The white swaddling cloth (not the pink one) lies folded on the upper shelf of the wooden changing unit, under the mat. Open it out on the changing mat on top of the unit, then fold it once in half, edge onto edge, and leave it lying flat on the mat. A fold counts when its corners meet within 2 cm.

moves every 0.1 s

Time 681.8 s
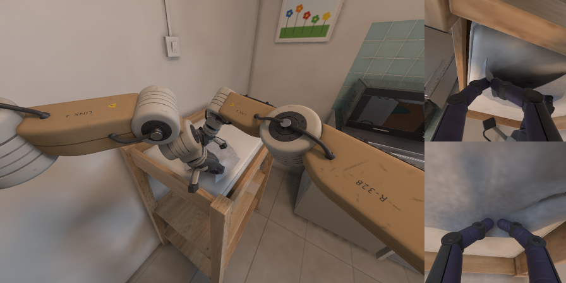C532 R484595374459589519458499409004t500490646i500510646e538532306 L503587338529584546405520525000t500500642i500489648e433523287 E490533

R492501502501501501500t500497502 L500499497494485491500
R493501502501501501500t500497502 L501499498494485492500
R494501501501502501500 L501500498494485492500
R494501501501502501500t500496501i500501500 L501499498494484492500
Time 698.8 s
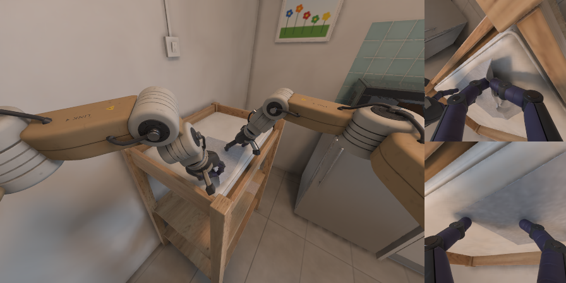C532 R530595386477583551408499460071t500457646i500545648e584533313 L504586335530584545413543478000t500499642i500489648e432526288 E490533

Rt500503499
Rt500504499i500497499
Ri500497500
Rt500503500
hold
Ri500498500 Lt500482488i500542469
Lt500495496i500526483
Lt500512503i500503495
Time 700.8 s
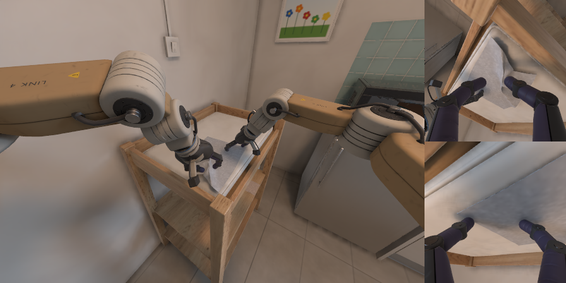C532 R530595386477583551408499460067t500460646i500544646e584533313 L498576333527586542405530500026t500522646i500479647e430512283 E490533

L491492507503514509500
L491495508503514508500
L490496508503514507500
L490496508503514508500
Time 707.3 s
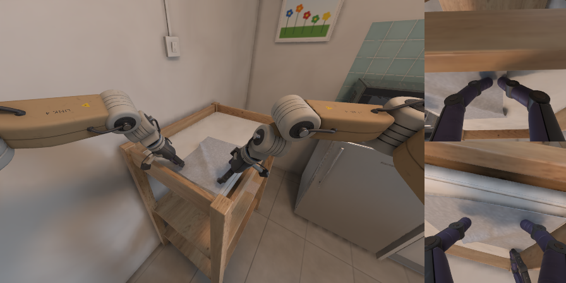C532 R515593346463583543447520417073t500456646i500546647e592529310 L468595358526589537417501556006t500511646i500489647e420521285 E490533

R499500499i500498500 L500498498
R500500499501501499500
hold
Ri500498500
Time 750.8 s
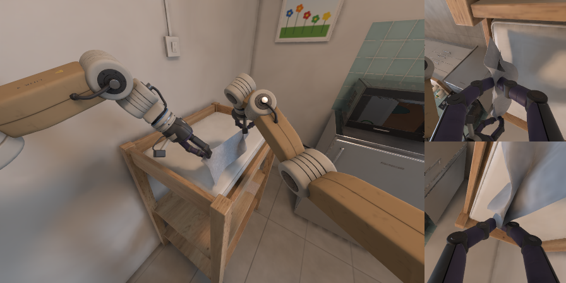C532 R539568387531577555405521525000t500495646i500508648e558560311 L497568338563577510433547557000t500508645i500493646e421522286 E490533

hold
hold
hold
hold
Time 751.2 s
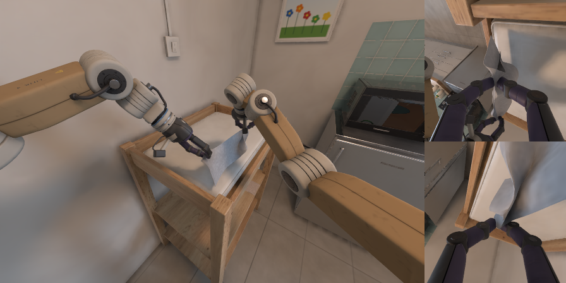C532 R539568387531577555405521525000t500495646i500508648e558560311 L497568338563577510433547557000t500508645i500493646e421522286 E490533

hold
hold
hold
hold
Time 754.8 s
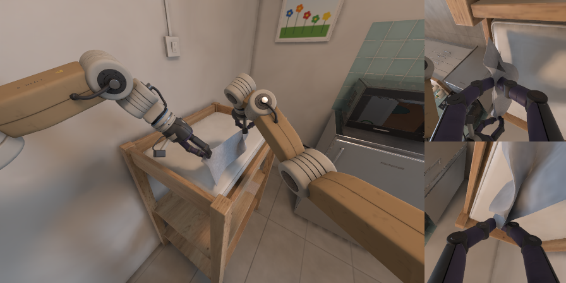C532 R539568387531577555405521525000t500495646i500508648e558560311 L497568338563577510433547557000t500508645i500493646e421522286 E490533

R499509499500500498500 L498509498499500499500
R497518500499500497500 L497519500497499497500
R493520504 L492521504497499496500
R488515507 L487516507497500496500
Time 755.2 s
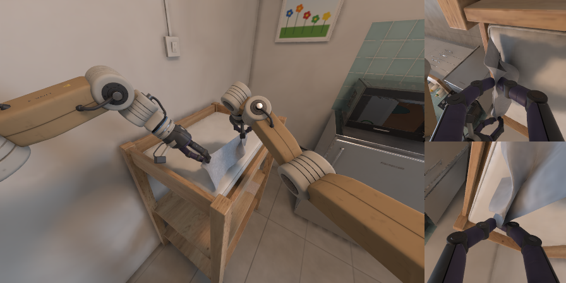C532 R539574387533577555406524524000t500495646i500508648e557562310 L496574338565576508434551555000t500508645i500493646e419527287 E490533

R484510510501499501500t500516492i500473485 L483510510
R483505512502498503500t500519489i500469481 L481506512499500498500
R483506512502498504500t500516492i500473485 L481507513
R483509511502498505500t500518490i500469482 L482510512499500499500
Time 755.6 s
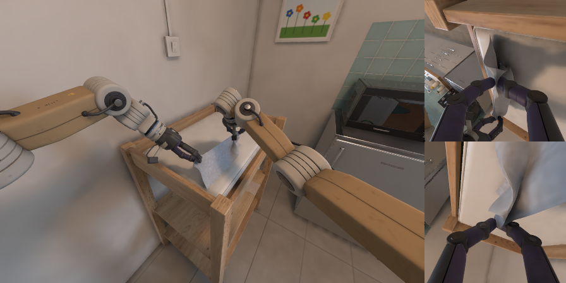C533 R531579393530577556405520523000t500495646i500507648e553557310 L488579344568573506436555554000t500508645i500493646e419529287 E490533

R485513510502498506500t500521488i500465478 L484513510
R487514510503498507500t500524485i500462474 L486515509
R488516509503499506500t500526483i500459470 L487517508500500500500
R488517508502499506500t500521488i500465478 L487517508499499499500
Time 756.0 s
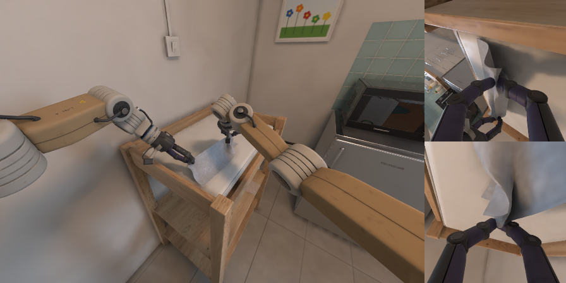C533 R525586398523578559403512522000t500496645i500507648e550556310 L481586349568573505437556553000t500508645i500493646e424531288 E490533

R488515507502498505500t500520488i500466478 L488515507
R491513506502498504500t500523486i500462474 L490513505
R495507502t500526483i500459470 L494508502500500500500
Rt500525484i500460471
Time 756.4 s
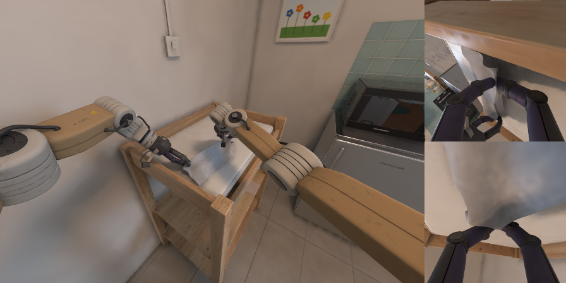C533 R520592402518578561402506521000t500496645i500507648e547555309 L477592353569572504437557552000t500508645i500493646e428534289 E490533

Rt500519489i500467480
R502499497t500513494i500476487
hold
Rt500513493
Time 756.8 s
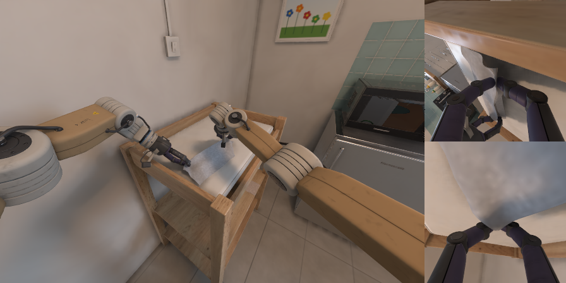C533 R520592402517577561402506521000t500495646i500508648e547555309 L477592353569572504437557552000t500508645i500493646e428535289 E490533

R502499497500500501500 L500499496
R503499496 L500499495
hold
L501499496
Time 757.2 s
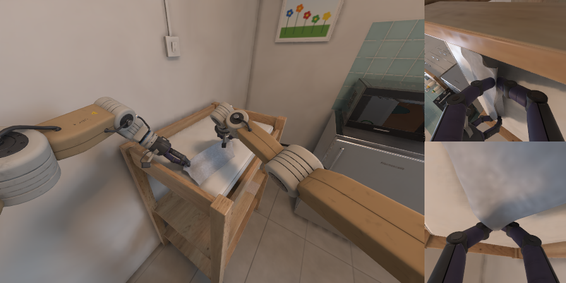C533 R521592401517578561402505521000t500495646i500508648e548557309 L477592353569572505437557552000t500508645i500493646e427534289 E490533

hold
hold
hold
hold
hold
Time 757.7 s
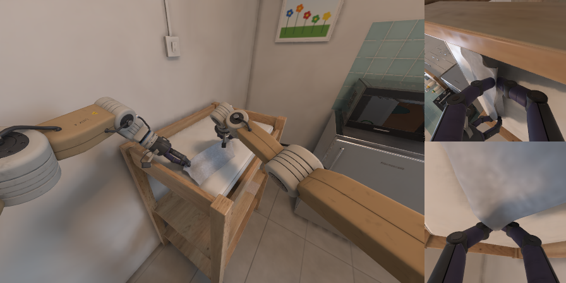C533 R521592401517578561402505521000t500495646i500508648e548556309 L477592353569572504437557552000t500508645i500493646e427535289 E490533

hold
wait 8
R503490496 L503491495503500503500
R506482494500501501500 L505482493506500507500
R508476492501503502500 L507476491509500510500
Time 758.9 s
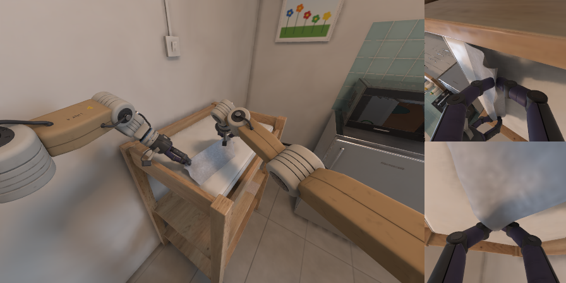C533 R521589401517578561402504521000t500495645i500508648e549557309 L478589352566575508434552555000t500508645i500493646e425531288 E490533

R508475493501504503500t500515492i500473485 L507473490510500512500
R505475495502504504500t500518490i500469481 L506473492511500513500
R504476497502505505500t500517491i500470482 L506475494511500513500t500486493i500521489
R503478498502507506500t500514493i500475486 L506478495511500513500i500519490
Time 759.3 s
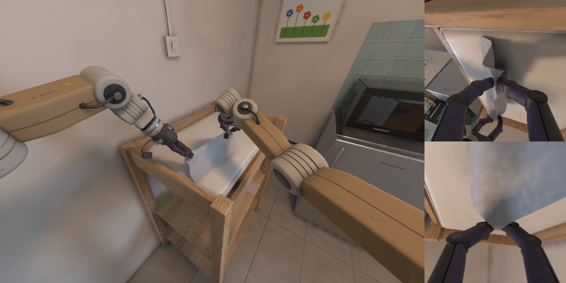C533 R524579399516577562404498527000t500495645i500507648e551556310 L480578350551583521427530561000t500508645i500493646e421523286 E490533

R502478498503508507500 L505479495511500513500t500487494
R502480498504508507500 L504480496511500514500
R502483499504509507500 L503483497511499514500
R501488499505510508500 L503487497511499513500
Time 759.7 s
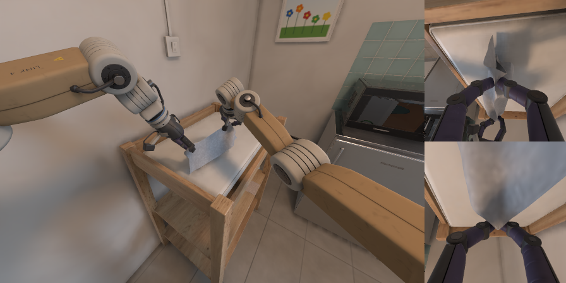C532 R524571400515576563409486538000t500495645i500508648e551553311 L482570350534587535423504564000t500508645i500493646e424514283 E490533

R500493498505509508500 L502492497511499513500
R501496499506509508500 L502495498511500513500
R501497500506509508500 L502497499510500513500e516489495
R501498500505508507500 L501498500509500511500
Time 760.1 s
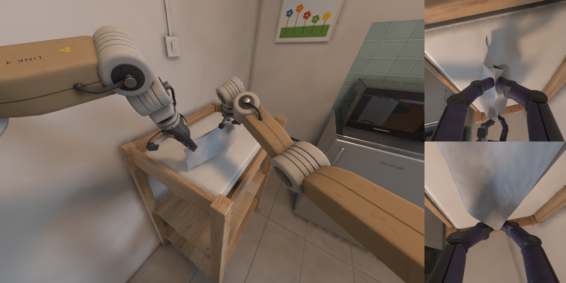C532 R524569400515572567417472549000t500495645i500508648e552555310 L482568350517586549424480562000t500508645i500493646e429509281 E490533

R500498499504506505500 L500499499507500509500e512493496
R500498499503503503500 L500499499504500505500
R500498499
hold
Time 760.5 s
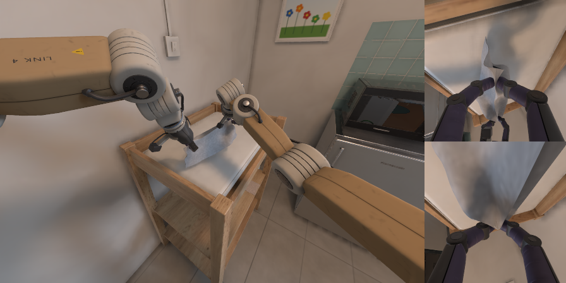C532 R524568401515570569422466552000t500495645i500508648e552556310 L482568351510583554426469560000t500508645i500493646e432507280 E490533

hold
hold
L500499498501500500500
hold
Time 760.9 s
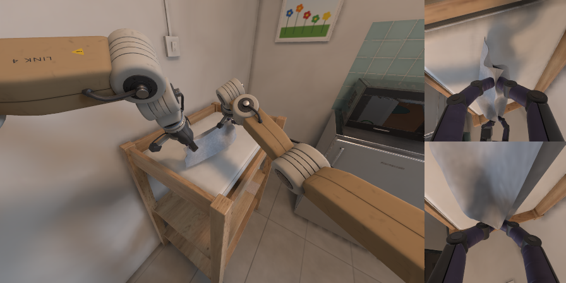C532 R524568401515570569422466552000t500495646i500508648e552556310 L482568351510583555426469560000t500508645i500493646e432507280 E490533

R499498499t500514493
hold
hold
L499498498
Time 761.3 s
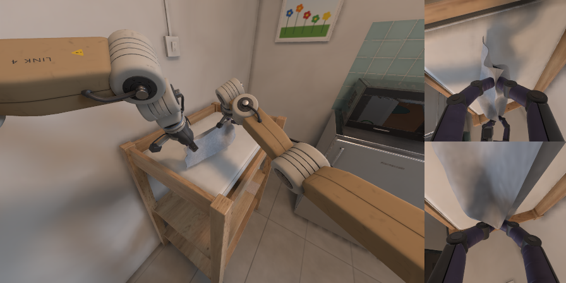C532 R524568401515570569421466552000t500495646i500508648e552556310 L482568351510583555426469560000t500508645i500493646e432507280 E490533

hold
hold
hold
hold
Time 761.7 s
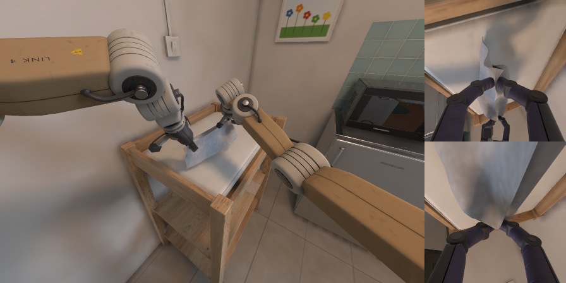C532 R524568401515570569421466552000t500495646i500508648e552556310 L482568351510583555426469560000t500508645i500493646e432507280 E490533

hold
hold
hold
hold
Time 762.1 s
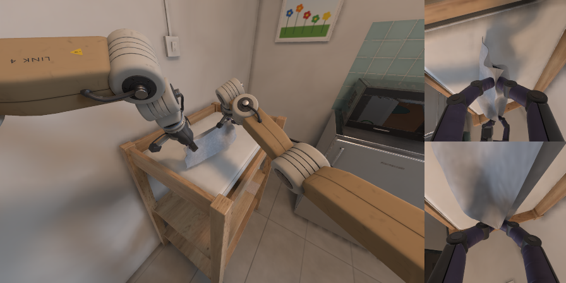C532 R524568401515570569421466552000t500495646i500508648e552556310 L482568351510583555426469560000t500508645i500493646e432507280 E490533

hold
hold
hold
hold
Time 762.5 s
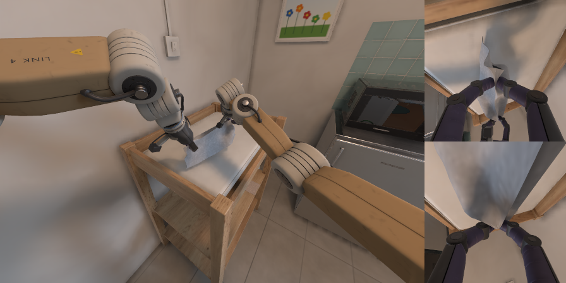C532 R524568401515570569421466552000t500495646i500508648e552556310 L482568351510583555426469560000t500508645i500493646e432507280 E490533

hold
hold
hold
hold
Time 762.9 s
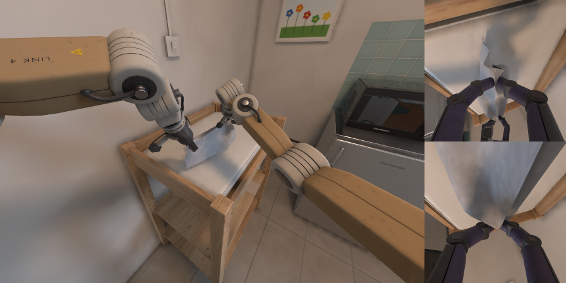C532 R524568401515570569421466552000t500495646i500508648e552556310 L482568351510583555426469560000t500508645i500493646e432507280 E490533

hold
hold
hold
hold
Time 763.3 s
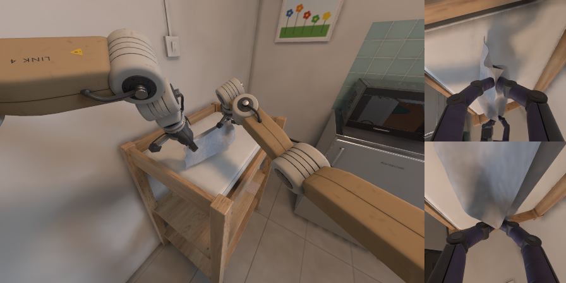C532 R524568401515570569421466552000t500495646i500508648e552556310 L482568351510583555426469560000t500508645i500493646e432507280 E490533

hold
hold
hold
hold
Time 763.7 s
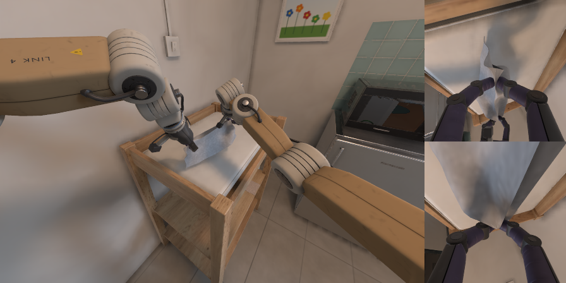C532 R524568401515570569421466552000t500495646i500508648e552556310 L482568351510583555426469560000t500508645i500493646e432507280 E490533

hold
hold
hold
hold
